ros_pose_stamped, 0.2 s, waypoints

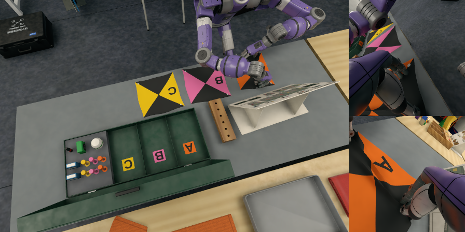R 564 14 15, 0 0 -100, -2 100 0, 0, tips 15 36 124, 21 49 125, 4 49 125, -13 47 122. L 371 26 15, 0 -3 -100, -1 100 -3, 74, tips 14 -1 124, 21 -90 125, 4 -90 125, -12 -90 122. Base. Camera 1046 -617 1022, -37 8 -93, 25 97 -2
right_pose: {position: {x: 0.5642, y: 0.0138, z: 0.0152}, orientation: {x: -0.010, y: 1.000, z: 0.000, w: 0.000}}
right_gripper: {position: 0.0000}
right_thumb: {thumb_x: 0.0149, thumb_y: 0.0355, thumb_z: 0.1242}
right_index: {index_x: 0.0211, index_y: 0.0491, index_z: 0.1253}
right_middle: {middle_x: 0.0043, middle_y: 0.0489, middle_z: 0.1250}
right_ring: {ring_x: -0.0128, ring_y: 0.0466, ring_z: 0.1215}
left_pose: {position: {x: 0.3709, y: 0.0259, z: 0.0153}, orientation: {x: -0.007, y: 1.000, z: -0.014, w: 0.002}}
left_gripper: {position: 0.0743}
left_thumb: {thumb_x: 0.0144, thumb_y: -0.0006, thumb_z: 0.1239}
left_index: {index_x: 0.0208, index_y: -0.0897, index_z: 0.1251}
left_middle: {middle_x: 0.0041, middle_y: -0.0900, middle_z: 0.1253}
left_ring: {ring_x: -0.0125, ring_y: -0.0901, ring_z: 0.1219}
base: {forward: 0.0000, left: 0.0000, turn_left: 0.000}

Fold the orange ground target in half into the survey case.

right_pose: {position: {x: 0.5644, y: 0.0136, z: 0.0138}, orientation: {x: -0.009, y: 1.000, z: 0.000, w: -0.001}}
right_thumb: {thumb_x: 0.0199, thumb_y: 0.0706, thumb_z: 0.1072}
right_index: {index_x: 0.0190, index_y: 0.0288, index_z: 0.1152}
right_middle: {middle_x: 0.0053, middle_y: 0.0398, middle_z: 0.1197}
right_ring: {ring_x: -0.0128, ring_y: 0.0465, ring_z: 0.1215}
left_pose: {position: {x: 0.3712, y: 0.0263, z: 0.0138}, orientation: {x: -0.008, y: 1.000, z: -0.016, w: 0.002}}
left_gripper: {position: 0.0753}
left_thumb: {thumb_x: 0.0164, thumb_y: 0.0000, thumb_z: 0.1238}
left_index: {index_x: 0.0208, index_y: -0.0900, index_z: 0.1253}
left_middle: {middle_x: 0.0041, middle_y: -0.0900, middle_z: 0.1256}
left_ring: {ring_x: -0.0124, ring_y: -0.0903, ring_z: 0.1219}
